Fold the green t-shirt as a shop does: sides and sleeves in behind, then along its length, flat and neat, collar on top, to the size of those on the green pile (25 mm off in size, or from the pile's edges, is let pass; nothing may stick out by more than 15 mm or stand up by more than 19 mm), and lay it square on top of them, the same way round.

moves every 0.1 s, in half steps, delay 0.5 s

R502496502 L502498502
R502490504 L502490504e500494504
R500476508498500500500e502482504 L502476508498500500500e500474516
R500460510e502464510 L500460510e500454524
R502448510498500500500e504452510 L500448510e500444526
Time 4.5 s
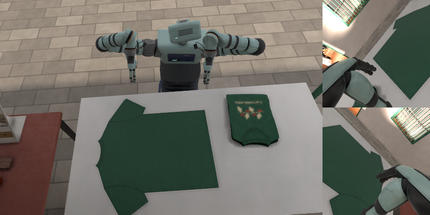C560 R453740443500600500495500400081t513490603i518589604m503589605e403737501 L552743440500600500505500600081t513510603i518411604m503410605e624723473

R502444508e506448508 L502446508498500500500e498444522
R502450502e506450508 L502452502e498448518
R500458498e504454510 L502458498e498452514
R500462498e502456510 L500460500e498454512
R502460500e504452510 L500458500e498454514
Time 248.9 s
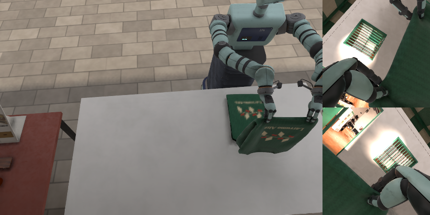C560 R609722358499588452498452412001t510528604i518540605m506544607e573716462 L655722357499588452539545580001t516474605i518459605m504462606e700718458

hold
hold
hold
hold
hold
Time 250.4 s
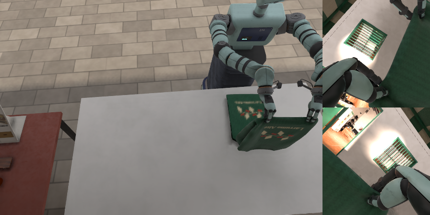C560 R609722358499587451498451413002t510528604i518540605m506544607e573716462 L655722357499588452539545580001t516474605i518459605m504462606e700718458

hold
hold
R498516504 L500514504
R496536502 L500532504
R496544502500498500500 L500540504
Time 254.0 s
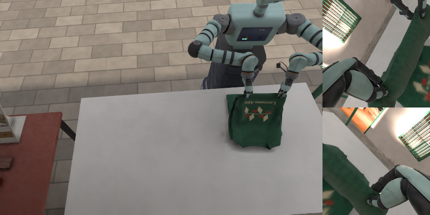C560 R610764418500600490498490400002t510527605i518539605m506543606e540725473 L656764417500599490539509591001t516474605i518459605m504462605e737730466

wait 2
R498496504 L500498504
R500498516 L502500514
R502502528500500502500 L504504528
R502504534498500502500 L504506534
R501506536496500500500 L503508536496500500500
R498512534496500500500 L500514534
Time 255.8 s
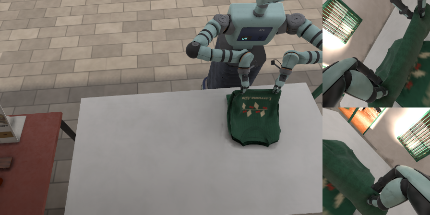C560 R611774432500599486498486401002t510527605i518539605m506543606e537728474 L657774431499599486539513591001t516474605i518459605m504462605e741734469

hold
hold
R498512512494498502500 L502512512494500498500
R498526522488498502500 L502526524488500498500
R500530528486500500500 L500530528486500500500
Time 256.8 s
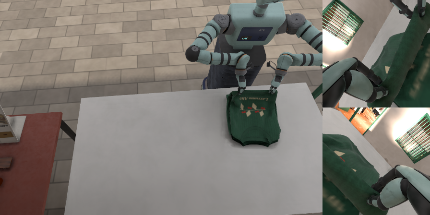C560 R611785438499598480498480402002t510527605i518539605m506543606e537734474 L658785437500598481539518590001t516474605i518459605m504462605e742741469

R500532524486500500500 L500532524486500500500
R500532524486500500500 L500532524486502500500
R500528524486500500500 L500530522486500500500
R500528522486498500500 L500528522486500500500e494534510
R498526518486498500500e500548516 L500526520486500500500
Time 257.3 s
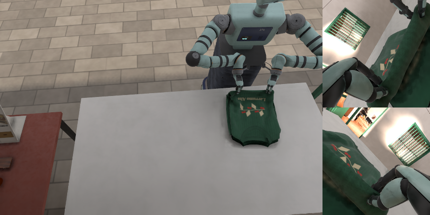C560 R611794444499595468498468405002t510528605i518540605m506544607e538745474 L658794443500595468539530587001t516474605i518459605m504462605e742752471

R498522516486500500500e498550520 L500522516486500498500
R500520514488500500500e500542518 L500520514488500498500
R500516512490500500500e500532516 L500516510490500500500
R500514508492500500500e498524514 L500514508492500500500
R498512506494500500500e498518510 L500510506
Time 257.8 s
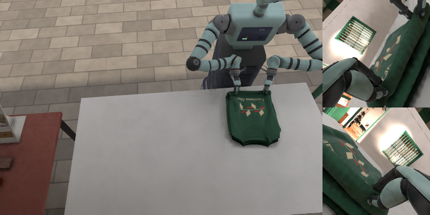C560 R611802449499590456499456410002t510528605i518540605m506544607e540758475 L658802448499590456539541582001t516474605i518459605m504462605e741763474

Re498510506 L500508504498500500500
hold
hold
hold
R498498494502500500500t505525490i498487493m498490494 L500498496504500500500t499476490i498515492m501506496
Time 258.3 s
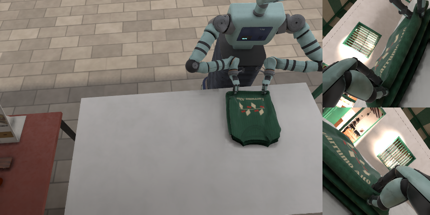C560 R611806451499585447499447415002t510527605i518540605m506544607e540768480 L658806450499585447539549578001t516474605i518459605m504462605e740769477

R498492488t504512496i499500499m498499497 L500490490t498487495i500502498m500495499
R498490488502500500500t503497499i500515501m497512499 L500486488t497501499i500487500m499484500
R498486490t503491500i500519501m498515499 L500486492t496507500i501483501m499483501
R498488498502500500500t503489500i500519499m498516499 L500488498502502500500t496509500i499483499m498481500
R500490506504500500500t501490500i500511499m499509499 L500490506504502500500t497509500i499488499m499489500
R500490512508504500500t500496500i500504500m500503500 L500492512508500500500t499504500i499496499m499495499
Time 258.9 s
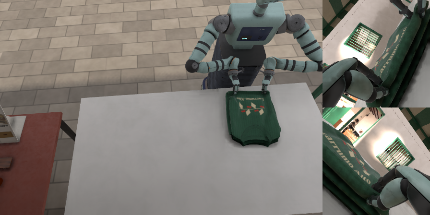C560 R611806451499585447498447415002t510527605i518540605m506544607e540769481 L658806450499585447539549578001t516475605i518459605m504462605e740770477

R500492518510506500500t499500500i500499500 L500492516510500500500t500501500
R502490520514506500500 L500490520514500500500t501499500i500502501m500501500
R502486520518506500500t500501500i500499500e504536518 L498486522520500500500
R500482518522506500500 L496482518522500500500e498496498
R500476514522508498500 L496474512522500500500e500558534
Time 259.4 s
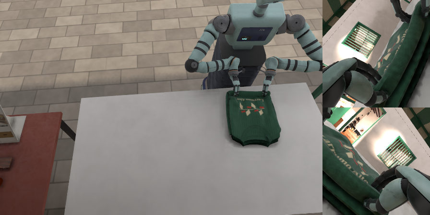C560 R611804449499586449498449414029t513519604i518560605m503560605e539767480 L658804448499586449540547579028t512481604i518440605m504440605e741767476

R500466500524508498500 L502466500524500500500e498558532
R502456486526508498500e514486480 L506458488526498500500e496500496
R500450470526508498500e510456466 L502450470526500500500
R499444458526506498500e503424456 L499444456526500500500
R499438450526506498500e497404456 L499438448526500500500
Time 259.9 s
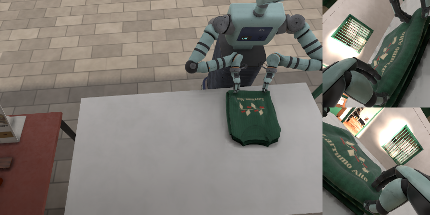C560 R611801454497593463493463407029t512519604i518560605m504560605e540775484 L658801453499593463540534585028t513481604i517440606m503440605e741766476

R499434444522506496500e502414466 L499434444522500500500
R499436446516506496500e508444478 L497436446516500500500
R499442454510506498500e512462482 L497442452510500500500
R500462472504504500500 L500462472
hold
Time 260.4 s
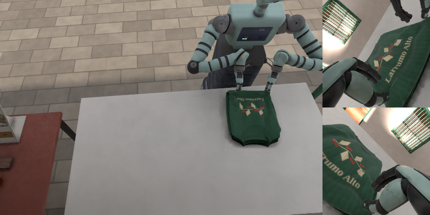C560 R611790449498599487486487402029t513519604i518560605m504560605e543767477 L658790448500599487540512591028t513481604i517440606m503440605e741765475

L500496504500500500500
L500498504
hold
hold
hold
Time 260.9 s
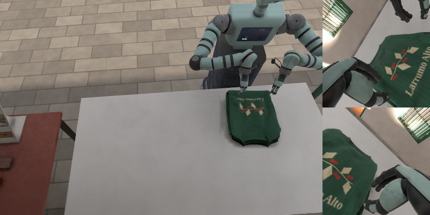C560 R611776436500600501480501402029t513519604i518560605m504560605e544751471 L657776435500600501540499592028t513481604i517440606m503440605e738752468

R498498502
L498498502
hold
hold
L500498502
hold
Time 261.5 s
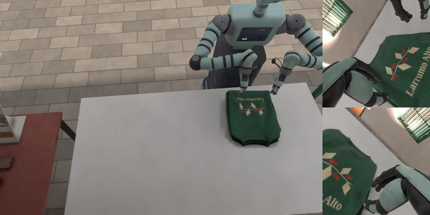C560 R611776436500600501480501402029t513519604i518560605m504560605e544751471 L658776435500600501540499592028t513481604i517440606m503440605e738751468

R494500492t500494500i500506500m500506500 L506500490t500506500i500494500m500494500
R480504472t500490500i500510500m500510500 L516504468t500510500i500490500m500490500
R469508458 L523508452
R467510454 L525510448498502500500
R469510456500494500500 L525508450e502526508
R469508456498484500500 L525508450498502500500
R467508456498478500500 L525508450
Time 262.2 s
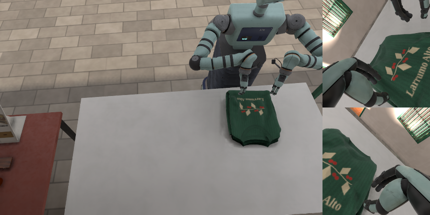C560 R610776435500600501480500402030t513518604i518561605m504561605e544752471 L658776434500600501540499592030t513482604i518440606m503440605e738752468

R467508456498474500500e494536520 L525508450498502500500
R467508456498474500500 L525510450
R469508456498474498500 L525510450
R469508454498474498500 L525508450498502500500
R467508454498474500500 L525508450
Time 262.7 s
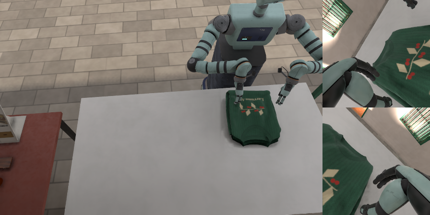C560 R601779423500600501486501401049t513509604i518570605m504570605e541761476 L664779420500600501541499591048t513491604i518431606m503430605e739757470

R476506466498480500500 L519506462
R488500486 L510500484
hold
R502496504498500500500 L500496504
R502496504
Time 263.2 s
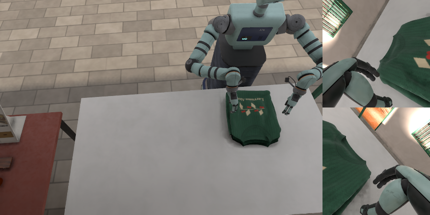C560 R592782410501600501510501401049t513509604i518570605m504570605e539767480 L671783405500600501543499590048t513491604i518431606m503430605e737759470

hold
R500500502t500498500i500502500m500502500 L500500502500500502500t500502500i500497500m500498500
R500514506500506496500t500492500i500508500m500508500 L502512504500492506500t500508500i500492500m500492500
R502530510500510490500t500487500i500513500m500513500 L504528508500482510500t500513500i500487500m500487500
R502536510500512488500t500483499i500513500m500517500 L506536510502478512500t500517499i500487500m500483500
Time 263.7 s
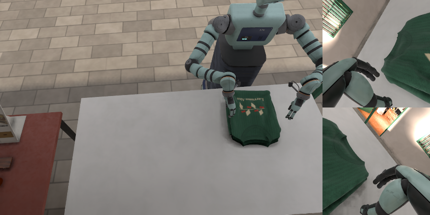C560 R589784405500600500519500402049t513509604i518570605m504570605e539767480 L674784399500600500543500590048t513491604i518431606m503430605e736759469

R500536510502512488500t500487499i500510500m500513500 L506536510502478512500t500513499i500490499m500487500
R500536510502512488500i500508499 L506536510502480512500t500508499i500493498m500492500
R502536510500512488500 L506536510502480512500
R502538510500512488500 L506536510502478512500
R500538510500514488500 L504536510502478512500
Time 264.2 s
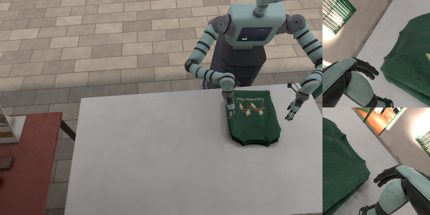C560 R589787406504600500515500401062t513503604i518577605m504577605e539770482 L674787400496600500537501593061t513497604i518423606m503424605e737762471

R500536508500512488500 L504536508502478512500
R500536506500512488500 L504536506502480512500
R500536504502512488500 L502538504502480512500
R498534502502512490500 L502534504502480510500
R498520502500508494500 L502518502500488506500
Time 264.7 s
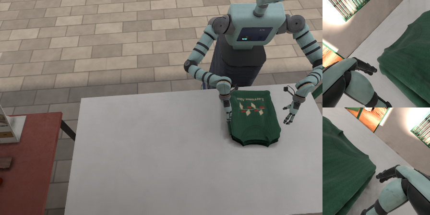C560 R590798408516599500504499400081t512490603i518588604m503589605e538777487 L675798402484599501517502598081t513510603i517415606m503411605e739769476

R500504502 L500504502500496502500
hold
hold
hold
hold
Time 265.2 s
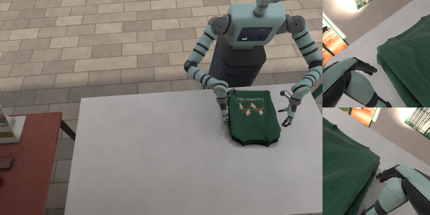C560 R590809409526596498492501400081t512490603i518588605m503589605e539784493 L676809403473596499497500600081t513510603i517415606m503411605e739777480

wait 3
L494494502
L488494502
L486496504
L488496504
R504496502 L490496502
R508496502 L492496502
R508496502 L494496502
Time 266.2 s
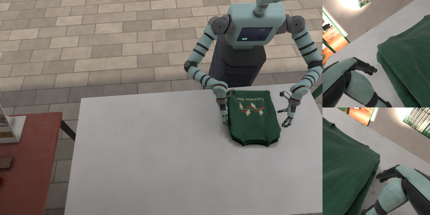C560 R590810408527596498491500400081t512490603i518588605m503589605e539785493 L675809403473596499495500600081t513510603i517415606m503411605e738777480

R508494502 L494494502
R508494502 L494494502
R508496502 L492496504
R508496502 L492496504
R508494502 L494494502
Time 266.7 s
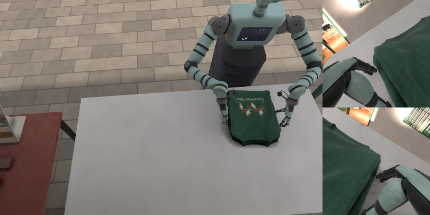C560 R591810408527596498491500400081t512490603i518588605m503589605e540785493 L672809403473596499495500600081t513510603i517415606m503411605e736778479

R508494502 L494494502
R508496502 L494496502
R508496502 L494496502
R508496502 L494496502
hold
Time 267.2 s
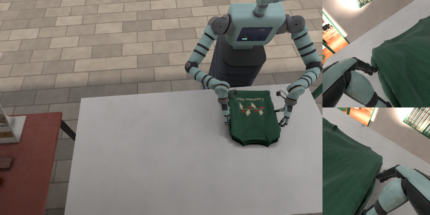C560 R593810408527596498490500400081t512490603i518588605m503589605e541785492 L670809403473596499495500600081t513510603i517415606m503411605e735778479

hold
R500496502 L500496502
L502496502
R494496502 L506496502
R488496502 L512496502
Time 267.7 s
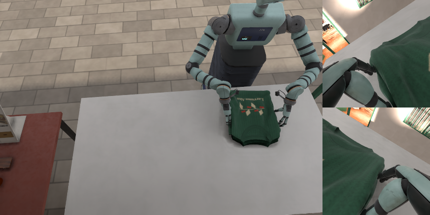C560 R595809408527596497490500400081t512490603i518588605m503589605e542785491 L669808403473596499495500600081t512510603i517415606m503411605e734778478

R484498504 L516496502
R484498504 L516496502
L510498502
hold
hold
hold
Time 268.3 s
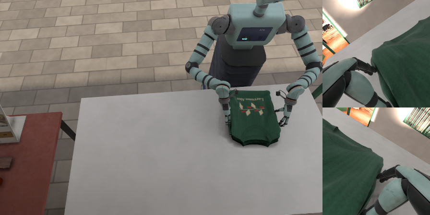C560 R593809408527596498491500400081t512490603i518588605m503589605e541785492 L670808403473596498495500600081t512510603i517415605m503411605e735778478

R500470502t500505501i500494501m500495500 L500472502t500495501i500503500m500505500
R502444506498498502500t500511501i500488501m500489500 L498446506498500500500t500489501i500509500m500511500
R514436526494494508500t500513501i500489500m500488500 L488438528494500494500t500488501m500511500
R529438546490488512500t500513500m500488500 L477440552490502488500t500487500m500511500
R535442556486484516500t500511500i500494499m500488500 L471446564488502486500t500488500i500506499m500512500
R537452557486484516500t500502500i500499500m500499500 L471454564488502484500t500499500i500499500m500501500
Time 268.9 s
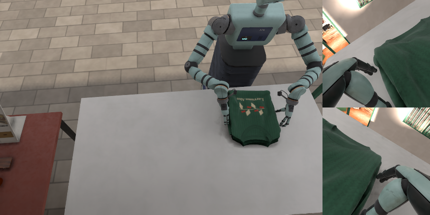C560 R592809409527596498491500400081t512490603i518588605m503589605e540785493 L672808403473596499495500600081t512510603i517415605m503411605e736778479

R537472555488484516500t501511500i500491500m500496500 L471472562490502484500t500492500i500506500m500503500
R537490555488484516500t500504500i500496500m500496500 L469490562490502484500t500498500i500501500m500502500
R537498555488484516500i500496500m500495500 L469498564490502484500t500496500m500505500
R535498556486484516500t500503500i500497500m500498500 L471498564488502484500t500498500i500503500m500505500
R535496558486484516500t501512498i500491499m500496499 L469498564488502484500t500499500
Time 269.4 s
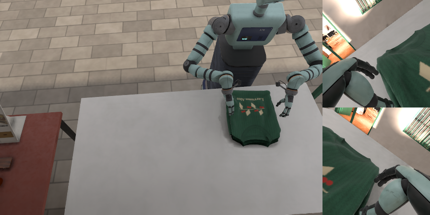C560 R597794416519598492499492400056t513506604i518575605m504574605e537780491 L668794412479597492496508600057t513495604i517425606m503425605e738774478

R535496554488484516500t500499500i500499500m500499500 L471500560490500486500i500504500
R520498532494490510500 L483498538494500492500t500494499m500503499
R508498512 L494498514t501485498i500508499m500505499
R502498502 Lt500501500i500501500m501500500
hold
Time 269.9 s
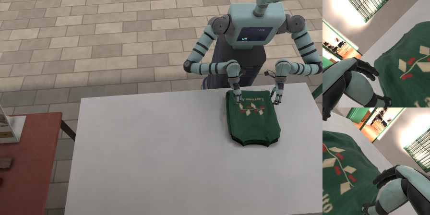C560 R606791431505598481515480403044t513512605i517568605m504569605e538782491 L661791429493598480500520598048t513490605i517428606m503430606e733776476

Lm500497500
Lt500504500 B498500500
B489500500
B477500500
R500492512498500500500 B473500500
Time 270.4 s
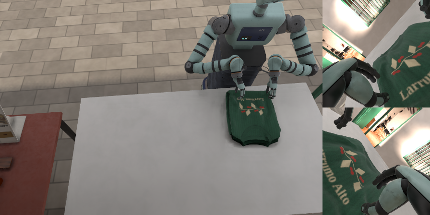C560 R611791438499597476524477406043t513512605i518567605m504568605e540784491 L657791437499597475502525597032t513481604i517436605m503435605e728780476

B480500501
hold
hold
hold
hold
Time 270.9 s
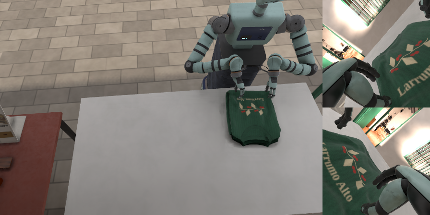C560 R611792441500597477524477406044t513511605i518567605m504568605e540784496 L657792440499597476502524597044t513489604i517433606m503432605e728780481

hold
hold
hold
hold
hold
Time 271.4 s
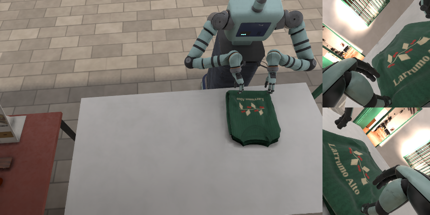C560 R611792447500597476524477406044t513511605i518567605m504568605e540783501 L658792446499597476501524597044t513489604i517433606m503432605e728780486

hold
R500512510496498500500 L500512510496500500500
R500528516494498500500 L500528518494500500500
R502534518494498502500 L500534518494500500500
R502534516492496502500 L500534516494500500500
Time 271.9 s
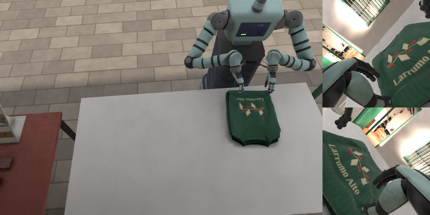C560 R611791448500597476524477406044t513511605i518567605m504568605e540783501 L658791447499597475502525597044t513489604i517433606m503432605e728780486

R500534514492496500500 L500534514494500500500
R500534514494496500500 L500534514492500500500
R500534510494498500500 L500534510492502500500e512500508
R500532506494498500500 L502530506494502500500e512496504
R502520502496498502500 L502518502e506498502
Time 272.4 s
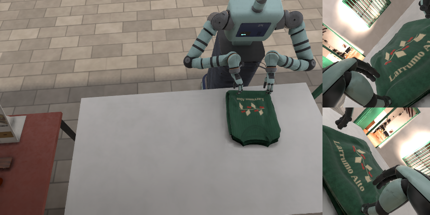C560 R611796450499596473526474407044t513511605i518567605m504568605e539786505 L658796449499596472501528596044t513489604i517433606m503432605e730783489

Le500498500
hold
hold
Rt500503500i500497500m500497500 Lt500497500i500503499m500502500
R500496500t500505500i500495500m500495500 L500496500t500494500i500505499m500505500
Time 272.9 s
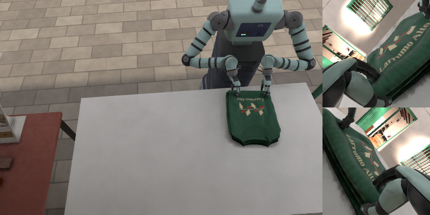C560 R611806452500594467529468410044t513511605i518567605m504568605e536790513 L658806451499594466502534594044t513489604i517433606m503432605e733785493

Rm500495500 L500496498i500505500
R502496500t500504500i500495500m500495500 Lt500495500i500504500m500504500
R502496498t500504500i500495500m500495500 L500498500t500496500i500504500m500504500
Rt500504500i500495500m500495500 L500498500t500496500i500505500m500504500
Rt500504500i500494500m500495500 L500496500t500496500m500504500
R502498500t500505500i500494500m500494500 L500496500t500496500i500504500m500504500
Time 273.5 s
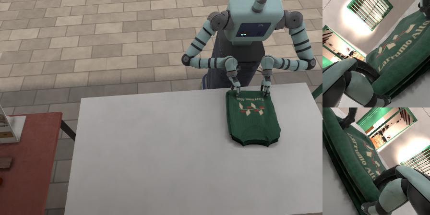C560 R611807451499594466529468410038t513514605i517564605m504565605e536790513 L658807451499594466502534594038t513486604i517436605m503435605e733785493

R502498498t500505500i500494500m500494500 L500498500t500496500i500505500m500504500
Rt500505500i500494500m500494500 L502498498t500496500m500504500
R500496500t500505500i500494500m500494500 Lt500496500i500505500m500505500
R500496500t500505500i500493500m500494500 L500496500t500496500i500505500m500505500
R502498500t500505499i500492499m500494499 L500496500t500496500i500505500m500505500
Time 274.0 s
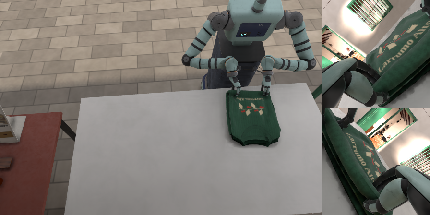C560 R611807451499594466529468410026t513519605i517557606m504558606e537790512 L658807450499594466502534594026t513480604i517442605m503441605e733784492

R502498498t500506500i500492499m500493499 L500498500t500495500i500505500m500505500
Rt500506500i500491499m500493499 L500498500t499495500i500506500m500505500
R500498500i500492499 L500498498t499495500i500506500m500505500
R500498500t500503499i500496499m500493499 Lt499494500i500507500m500506500
R500498500m500493499 L502498500t500493499i500508498m500506499
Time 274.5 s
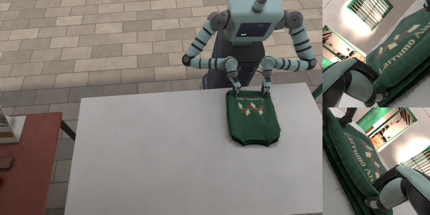C560 R612807450499594466529468410012t513525605i518551606m504550606e537790512 L658807449499594466502534594015t513475605i517448606m503446605e733784492

R502500500m500492499 L502498500t500492499i500509498m500507499
R502500498t500510498i499493498m500497498 L500498498t500497499i500504499m500508499
Rt500515497i499491497m501497497 Lt500495499i500504499m500503499
Rt501518495i499489496m501496496 Lt500489497i499508497m501505497
Lt500484495i499510496m501506496
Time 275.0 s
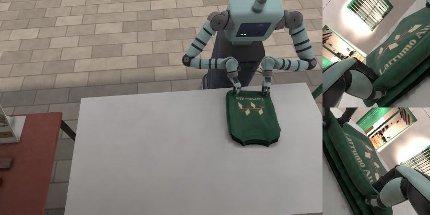C560 R612807449499594466529468410007t513526606i518546607m503545607e537789511 L658807449499594466502534594008t513472606i518453607m503451607e733784492

Lt500483495i499511496
hold
hold
hold
R498494502t501519494i499488495m500494497 L502494500t500482494i498513495m500507497
R498486500t502526490i498483492m500491495 L502484498500498498500t502475489i498518492m500510495
